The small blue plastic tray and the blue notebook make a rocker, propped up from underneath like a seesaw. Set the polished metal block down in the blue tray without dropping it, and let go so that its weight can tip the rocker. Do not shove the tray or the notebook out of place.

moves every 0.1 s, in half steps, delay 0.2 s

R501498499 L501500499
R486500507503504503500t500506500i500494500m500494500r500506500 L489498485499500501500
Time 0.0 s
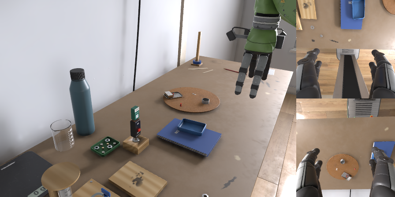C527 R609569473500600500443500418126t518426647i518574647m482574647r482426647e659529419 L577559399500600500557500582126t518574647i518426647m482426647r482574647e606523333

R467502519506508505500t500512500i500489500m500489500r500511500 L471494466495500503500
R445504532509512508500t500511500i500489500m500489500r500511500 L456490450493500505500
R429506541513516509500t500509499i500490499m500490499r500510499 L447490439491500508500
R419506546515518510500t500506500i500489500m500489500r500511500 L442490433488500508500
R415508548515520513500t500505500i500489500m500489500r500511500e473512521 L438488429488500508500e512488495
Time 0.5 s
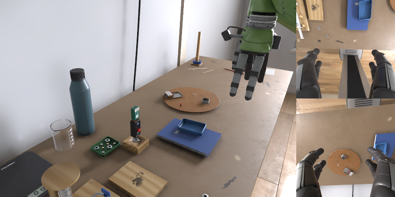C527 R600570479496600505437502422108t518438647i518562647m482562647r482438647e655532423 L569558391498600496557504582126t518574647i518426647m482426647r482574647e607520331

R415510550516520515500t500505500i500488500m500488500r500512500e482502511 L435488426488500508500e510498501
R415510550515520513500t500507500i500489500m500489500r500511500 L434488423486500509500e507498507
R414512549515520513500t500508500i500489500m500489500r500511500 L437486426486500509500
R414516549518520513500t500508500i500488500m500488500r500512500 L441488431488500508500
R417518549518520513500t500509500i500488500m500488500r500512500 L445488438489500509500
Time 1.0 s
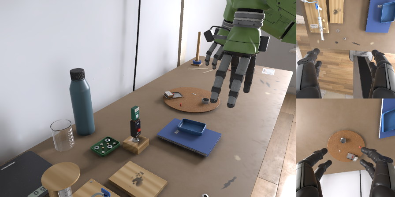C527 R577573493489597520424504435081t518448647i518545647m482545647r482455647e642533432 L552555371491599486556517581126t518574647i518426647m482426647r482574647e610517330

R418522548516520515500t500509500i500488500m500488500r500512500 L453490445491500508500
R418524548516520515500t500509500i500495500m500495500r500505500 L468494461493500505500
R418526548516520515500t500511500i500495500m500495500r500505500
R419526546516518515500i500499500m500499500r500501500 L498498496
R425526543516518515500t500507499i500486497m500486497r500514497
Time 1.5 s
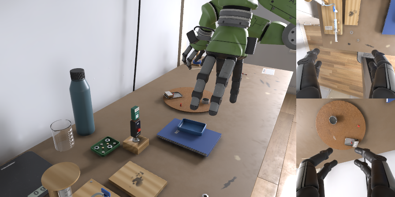C527 R551580509484591538412504454050t518464647i518530647m482530647r482470647e625532442 L539553358486597479555525580126t518574647i518426647m482426647r482574647e610516332

R436522537515516513500t500502500i500499500m500499500r500501500
R451516529512512511500t500504499i500495499m500495499r500505499
R470510519507508507500t500502500i500505501m500505501r500495501
R489504506
L504498498
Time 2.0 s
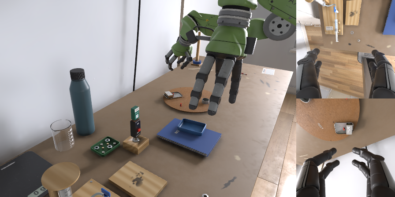C527 R536586518482585549406501465037t518471646i518524646m482524646r482476646e613526446 L539552358486597479555526580126t518574647i518426647m482426647r482574647e610516332

Re500498500 Le495514503
hold
hold
hold
hold
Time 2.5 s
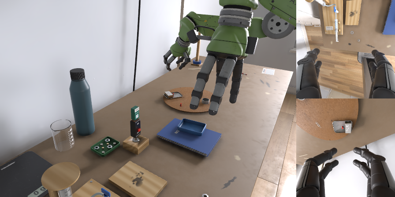C527 R535586518482585550406500466040t518472646i518528647m482528647r482472647e612525447 L539552358486597479555526580126t518574647i518426647m482426647r482574647e610518333

hold
R504496498 L504498498
hold
hold
hold
R501500499 L501502499
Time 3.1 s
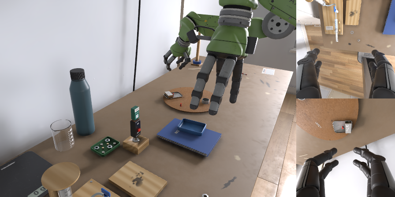C527 R535586518482585550406500466040t518472646i518528647m482528647r482472647e612525447 L539552358486597479555526580126t518574647i518426647m482426647r482574647e610518332

R501508499 L501510499
R501522499e500526500 L501522499e500524500
R501538499e500548500 L501538499e499542501
R501550499e500552500 L501550499e500552500
R501554499e499544501 L501556499e500554500
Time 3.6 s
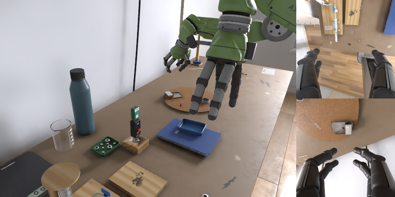C527 R535590518482585550406500466040t518472646i518528647m482528647r482472647e612527447 L539556358486597479555525580126t518574647i518426647m482426647r482574647e610520332

R503550500e499544501 L503552500e500550500
R503544500e499544501 L503546500e500546500
R501540499e499542501 L503540500e499544501
R501540499e499542501 L501538499e499544501
R501536499e499542501 L501536499e499540501
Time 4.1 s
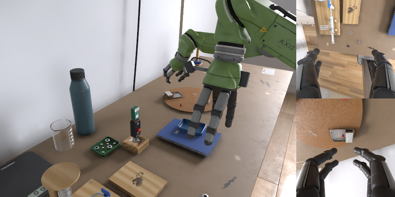C527 R535604518482585550406500466040t518472646i518528647m482528647r482472647e612541447 L539570358486597479555526580126t518574647i518426647m482426647r482574647e610534332

R503526500e500538500 L501528499e499532501
R501510499e500520500 L501512499
hold
hold
R503500500
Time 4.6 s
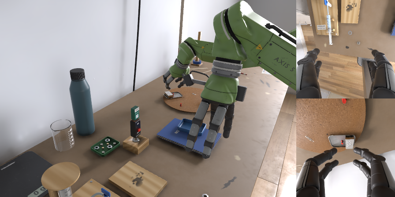C527 R535611518482585550406500466040t518472646i518528647m482528647r482472647e612551447 L539577358486597479555526580126t518574647i518426647m482426647r482574647e610543333

hold
hold
R496510502
R489522506
R484530510
R481532510500502500500
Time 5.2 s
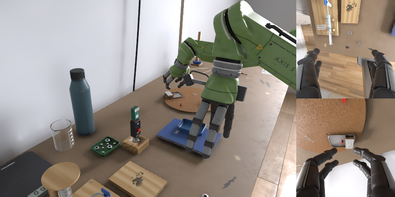C527 R535612519482585550406500466040t518472646i518528647m482528647r482472647e612550447 L539577358486597479555526580126t518574647i518426647m482426647r482574647e610543333

R488530505
R493526502
R500522500
R501512499
R503506500
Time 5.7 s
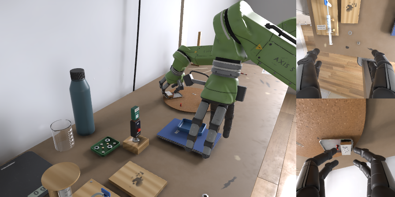C527 R531620521483585550406501467040t518472646i518528647m482528647r482472647e604543451 L539577358486597479555526580126t518574647i518426647m482426647r482574647e610543333

hold
hold
R501498499
hold
hold
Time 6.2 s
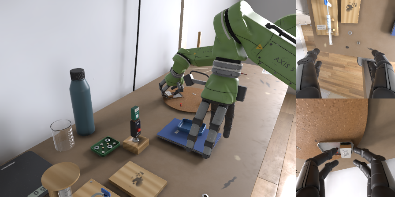C527 R531623521483585550406500467040t518472646i518528647m482528647r482472647e603541452 L539577358486597479555526580126t518574647i518426647m482426647r482574647e610543333

hold
R503496497t500504500i500495500m500495500r500505500
hold
R503496497t500504500i500495500m500495500r500505500
Rt500504500i500495500m500495500r500505500
Rt500504500i500495500m500495500r500505500
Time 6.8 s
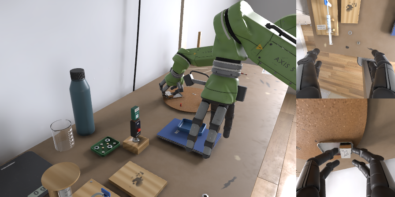C527 R530623521483585550406500467032t518475646i518524647m482524647r482476647e603541452 L539577358486597479555526580126t518574647i518426647m482426647r482574647e610543332

Rt500504500i500495500m500495500r500505500
Rt500504500i500499500m500495500r500505500
Rt500499500m500495500r500505500
Rm500495500r500505500
Rm500495500r500505500
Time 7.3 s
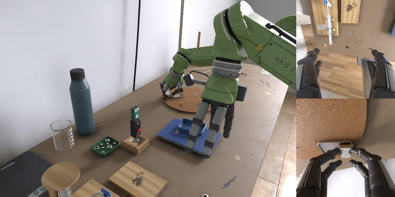C527 R530622521483585550406500467025t518479647i518521647m482517647r482483647e603541452 L539577358486597479555526580126t518574647i518426647m482426647r482574647e610543333

Rm500495500r500505500
Rm500495500r500505500
Rm500495500r500505500
Rm500495500r500505500
Ri500498500m500499500r500501500
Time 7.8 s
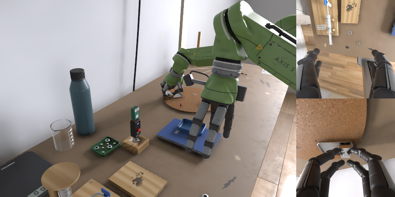C527 R530622521483585550406500467027t518477646i518521647m482510647r482490647e603541452 L539577358486597479555526580126t518574647i518426647m482426647r482574647e610543333

Rt500511497i500483494m500486493r500514493
Rt500521492i500469486m500473483r500527483
Rt500528487i500462478m500465475r500535475
hold
Rt500528486i500462478m500466476r500534476
Rt500527487
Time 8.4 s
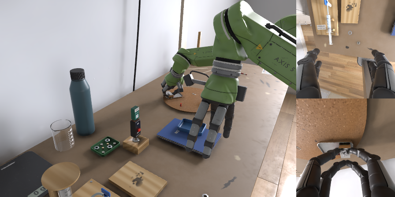C527 R530622521483585550406500467021t518480646i518517646m482505645r482495645e603541452 L539577358486597479555526580126t518574647i518426647m482426647r482574647e610543332

hold
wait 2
R501496499
hold
R503496497
hold
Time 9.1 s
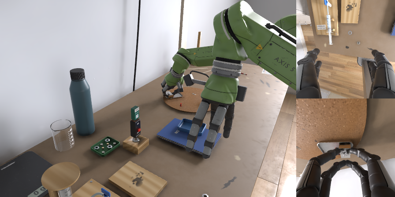C527 R530622521483585550406500467021t518480646i518518646m482505645r482495645e603541452 L539577358486597479555526580126t518574647i518426647m482426647r482574647e610543333

hold
hold
R504484498
R503466497
R502448494501504501500
R503438487501510501500
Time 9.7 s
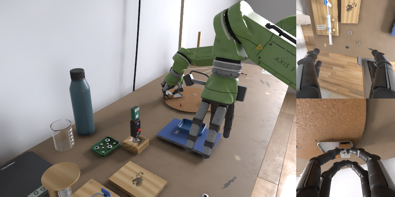C527 R530621521483585550406500467021t518480646i518518646m482505645r482495645e604542451 L539577358486597479555526580126t518574647i518426647m482426647r482574647e610543333

R509438460500518503500
R513448428499524504500
R518468407502528504500
R518484398502532504500
R518496395502532504500
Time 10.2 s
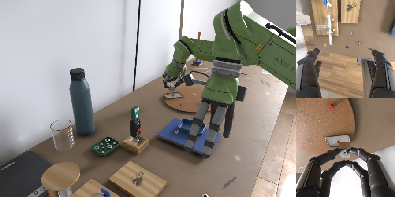C527 R532607512486585552402498478021t518480646i518518646m482505645r482495645e609549444 L539577358486597479555526580126t518574647i518426647m482426647r482574647e610543333

R518498395499532504500
R521500395499532504500
R521498395502530504500
R521498395500530503500
R518498395499532504500
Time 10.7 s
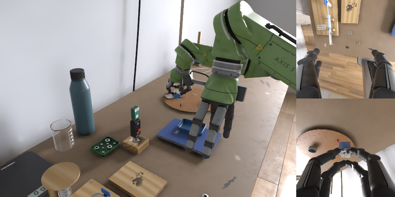C527 R537605484497584554400492506021t518480646i518518646m482505645r482495645e613555430 L539577358486597479555526580126t518574647i518426647m482426647r482574647e610543333

R518498395500532506500
R519500397502530504500
R518506407500528503500
R516514418500526503500
R511526445499518501500
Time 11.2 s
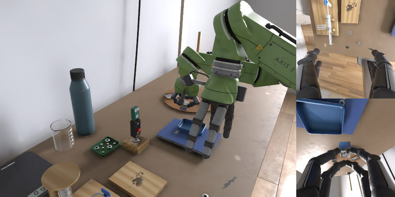C527 R542604456508584554407487533021t518480646i518518646m482505645r482495645e614556419 L539577358486597479555526580126t518574647i518426647m482426647r482574647e610543333

R505534473499510501500
R505524491
R503508497
hold
hold
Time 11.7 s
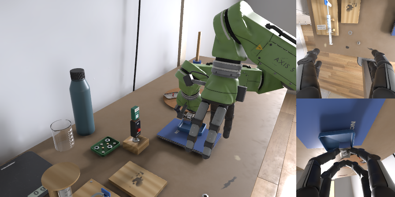C527 R544611443514584553412486546021t518480646i518518646m482505645r482495645e612556415 L539577358486597479555525580126t518574647i518426647m482426647r482574647e610543333

R504498501500502500500
hold
R501498501
R500500500
R497510503
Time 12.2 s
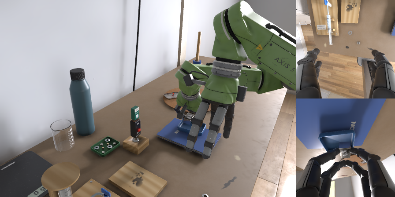C527 R544611443515584553413486547021t518480646i518518646m482505645r482495645e612556415 L539577358486597479555525580126t518574647i518426647m482426647r482574647e610543333

R495522506500498500500
R495526506
R497524503
R499516501
R499510501
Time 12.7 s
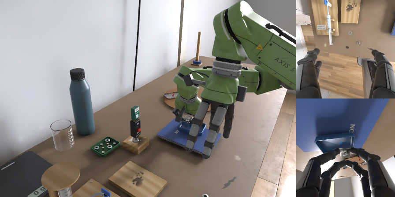C527 R543615444515584553412486546021t518480646i518518646m482505645r482495645e610556415 L539577358486597479555525580126t518574647i518426647m482426647r482574647e610543333

R501504501
hold
hold
hold
hold
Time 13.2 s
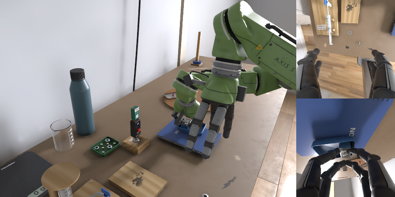C527 R542618445515584553412486546021t518480646i518518646m482505645r482495645e610556415 L539577358486597479555525580126t518574647i518426647m482426647r482574647e610543333

hold
R501500501
hold
hold
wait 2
Rt500514495i500479492m500481490r500519490
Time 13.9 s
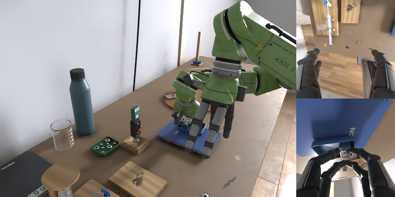C527 R542618445514584553412486546021t518480646i518518646m482505645r482495645e610555415 L539577358486597479555525580126t518574647i518426647m482426647r482574647e610543333

Rt500499500i500499500m500499500r500501500
Ri500501500m500501500r500499500
Rt500499500i500501500m500501500r500499500
Rt500499500i500501499m500501499r500499499
Rt500497500i500501499m500502499r500498499
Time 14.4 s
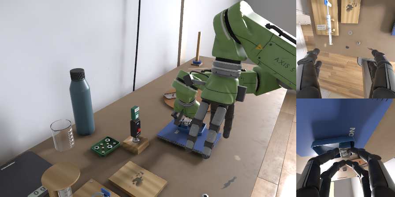C527 R542618445514584553412486546025t518478646i518520647m482507646r482493646e610555415 L539577358486597479555525580126t518574647i518426647m482426647r482574647e610543333

Rt500490500i500508499m500513500r500487500
Rt500490500i500510500m500519501r500481501
Rt500494500i500507500m500517501r500483501
Rt500500501i500502501
R503492500t500503500
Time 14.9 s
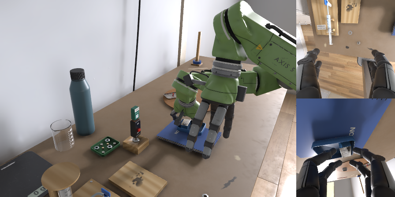C527 R542618445514584553412486546043t518469646i518528646m482521646r482479646e610555415 L539577358486597479555525580126t518574647i518426647m482426647r482574647e610543333

R503480500t500504500m500502500r500498500
R503464503i500499500
R507450507
R517446523
R531448543
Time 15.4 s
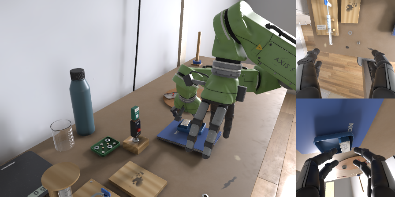C527 R542613445514584553412486546040t518472646i518528647m482528646r482472646e610556415 L539577358486597479555525580126t518574647i518426647m482426647r482574647e610543333

R543458563
R553468573
R557476580
R556478582
R551478575
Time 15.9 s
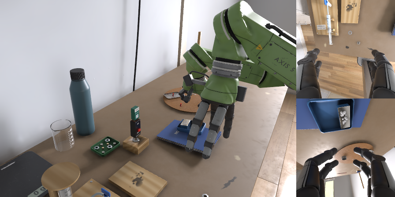C527 R552601459514584552412486546040t518472646i518528647m482528646r482472646e619558420 L539577358486597479555525580126t518574647i518426647m482426647r482574647e610543333

R546480565
R540484554
R529486542
R521492527
hold
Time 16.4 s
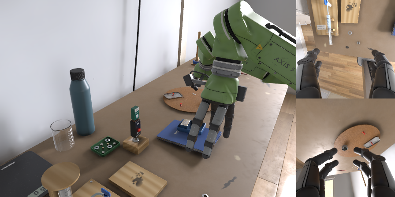C527 R565596477514584552412486546040t518472646i518528647m482528646r482472646e628561425 L539577358486597479555525580126t518574647i518426647m482426647r482574647e610543333

R503498503
hold
hold
hold
hold
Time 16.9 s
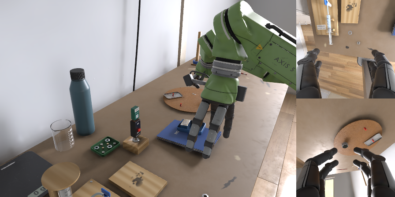C527 R566596480514584553412486546040t518472646i518528647m482528646r482472646e629561426 L539577358486597479555526580126t518574647i518426647m482426647r482574647e610543333

hold
hold
hold
hold
hold
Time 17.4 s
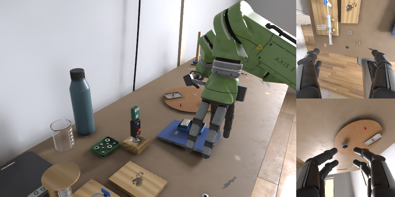C527 R566596480514584553412486546040t518472646i518528647m482528646r482472646e629561426 L539577358486597479555526580126t518574647i518426647m482426647r482574647e610543333

done
